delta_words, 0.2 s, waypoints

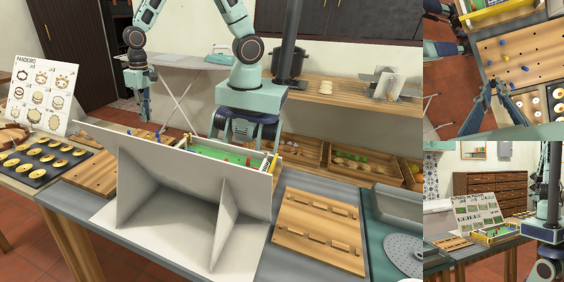R -253 374 829, 0 100 0, -43 0 -90, 13. Base. Camera 1296, 1 50 86, 100 -1 0

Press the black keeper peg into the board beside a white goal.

R right 26 up 15 near 19 tipaway 0 close 13 B500500500
